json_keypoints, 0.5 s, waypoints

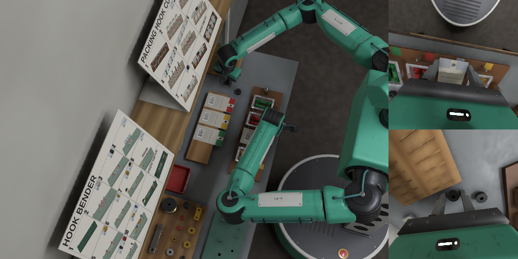R 644 -252 3, 0 0 -100, -97 24 0, 38. L 403 -17 30, 0 0 -100, -1 100 0, 69. Base. Camera 387 742 1755, 17 -38 -91, -95 -31 -4
{"right": {"points": [643.8, -251.5, 123.5, 671.9, -258.7, 3.4, 615.2, -244.4, 3.6]}, "left": {"points": [403.6, -16.6, 150.2, 403.0, 27.7, 30.0, 404.0, -61.6, 30.3]}, "base": [0.0, 0.0, 0.000]}

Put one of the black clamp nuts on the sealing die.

{"right": {"points": [644.1, -251.6, 123.3, 658.5, -255.3, 3.2, 629.0, -247.9, 3.3]}, "left": {"points": [403.3, -16.0, 149.4, 402.4, 35.9, 29.3, 403.6, -68.5, 29.5]}, "base": [0.0, -0.1, 0.000]}
